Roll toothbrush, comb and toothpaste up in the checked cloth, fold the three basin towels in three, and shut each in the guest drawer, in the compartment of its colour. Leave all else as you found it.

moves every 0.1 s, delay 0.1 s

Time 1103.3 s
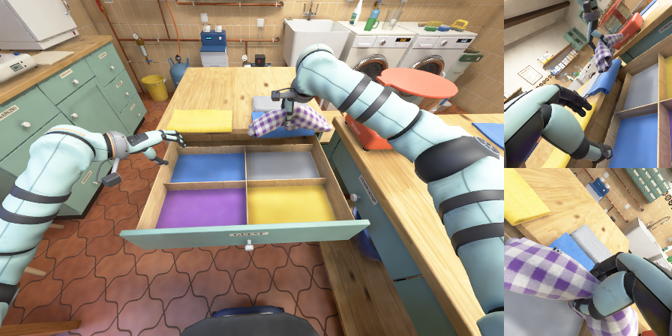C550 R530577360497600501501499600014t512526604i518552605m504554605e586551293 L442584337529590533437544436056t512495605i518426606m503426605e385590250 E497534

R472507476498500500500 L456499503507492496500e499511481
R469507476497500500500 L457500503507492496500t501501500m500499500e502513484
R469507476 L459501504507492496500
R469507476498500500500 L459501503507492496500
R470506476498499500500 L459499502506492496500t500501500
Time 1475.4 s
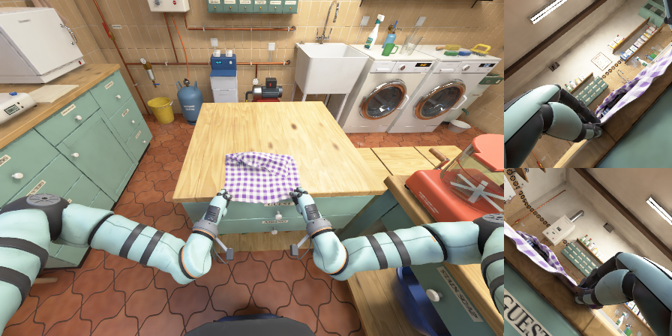C547 R536616322480558579493419558000t513533606i519542606m503541606e613574272 L480613323520563575483578440000t512469606i518458605m503458607e404572284 E497534

hold
Rt504526487
Lt504470487i498516492m503510495
hold
hold
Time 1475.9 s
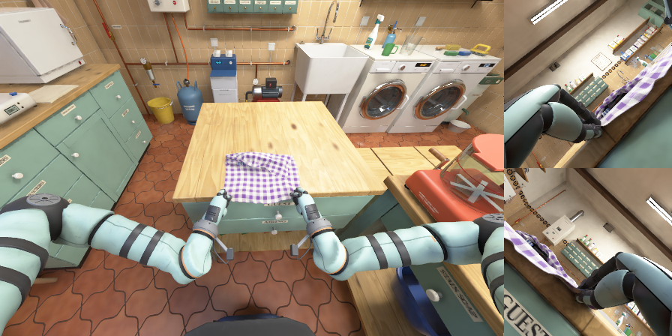C547 R536616322480558579493419558000t512535605i518541605m504540606e612574272 L480613323520563576483578440000t512469606i518460605m502460606e404572284 E497534

R499499499500500500500 Lt504470486m503511494
Li498517491
hold
hold
R500499500
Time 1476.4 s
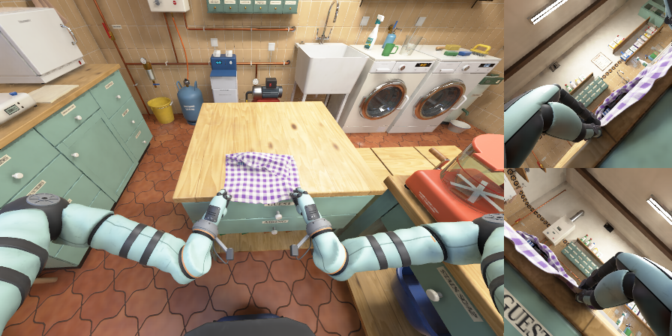C547 R536616322480558579493419558000t512535605i518541605m504540606e613574272 L480613323520562576483578440000t512469606i518460605m502460606e404572284 E497534

hold
hold
hold
hold
R500498499 L500499499500500500500
